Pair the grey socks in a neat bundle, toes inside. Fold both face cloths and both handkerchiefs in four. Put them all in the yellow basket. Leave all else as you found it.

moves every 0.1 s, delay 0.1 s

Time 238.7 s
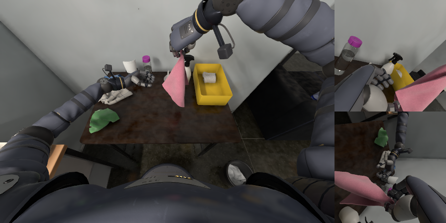C557 R516558357515575564403525494000t517543622i521558625m504554624r488552622l472554610e604534305 L479602365595524480479500402040t515481624i521426625m504425625r487425622l473423609e389590282 E500557

hold
hold
hold
hold
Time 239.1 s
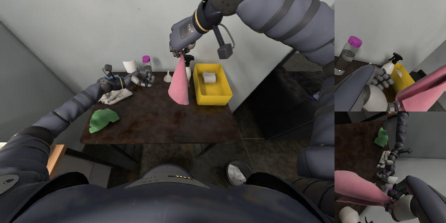C557 R516558357515575564403525494000t517543622i521558625m504554624r488552622l472554610e604534305 L479602365595524480479500402040t515481624i521426625m504425625r487425622l473423609e389590282 E500557

hold
hold
hold
hold
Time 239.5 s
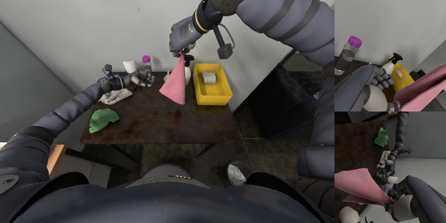C557 R516558357515575564403525494000t517543622i521558625m504554624r488552622l472554610e604534305 L479602365595524480479500402040t515481624i521426625m504425625r487425622l473423609e389590282 E500557

hold
hold
hold
hold
